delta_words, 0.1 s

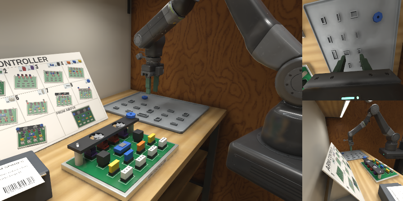R 14 276 971, -1 100 0, 60 1 80, 44. Base. Camera 375, 1 32 95, 100 -4 0

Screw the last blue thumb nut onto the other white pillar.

R left 12 down 5 away 53 ccw 9 B500500500
